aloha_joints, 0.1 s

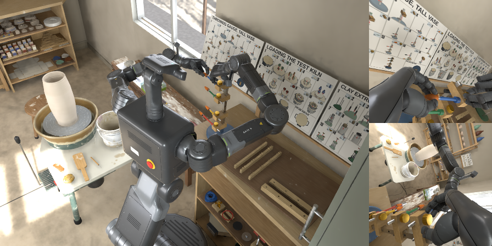R joints 100 24 -74 92 105 -65 -48, 463 47 392, 43 14 -89, -32 95 -1, 28, tips 15 26 124, 24 70 126, 6 68 126, -10 42 56, -22 42 51. L joints 58 60 -46 95 128 -48 26, 498 178 365, -22 -93 -31, -97 23 0, 8, tips 15 -35 125, 23 -57 126, 6 -59 125, -10 -43 56, -22 -41 51. Torso joints 384. Base. Camera -620 -736 1315, 54 51 -67, 69 -73 0
[1.011, 1.044, -0.803, 1.653, 2.239, -0.843, 0.461, 0.08, 0.015, -0.035, 0.125, 0.023, -0.057, 0.126, 0.006, -0.059, 0.125, -0.010, -0.043, 0.056, -0.022, -0.041, 0.051, 1.739, 0.416, -1.293, 1.602, 1.836, -1.142, -0.831, 0.30, 0.015, 0.026, 0.124, 0.024, 0.070, 0.126, 0.006, 0.068, 0.126, -0.010, 0.042, 0.056, -0.022, 0.042, 0.051, 0.384, 0.000, 0.000, 0.000]

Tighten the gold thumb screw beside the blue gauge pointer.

[1.011, 1.044, -0.803, 1.653, 2.239, -0.844, 0.460, 0.00, 0.016, -0.048, 0.121, 0.022, -0.050, 0.123, 0.006, -0.054, 0.122, -0.010, -0.043, 0.055, -0.022, -0.042, 0.051, 1.659, 0.314, -1.180, 1.342, 2.066, -1.408, -1.395, 0.29, 0.015, 0.025, 0.124, 0.024, 0.069, 0.126, 0.006, 0.068, 0.125, -0.010, 0.042, 0.059, -0.021, 0.040, 0.053, 0.384, 0.000, 0.000, 0.000]
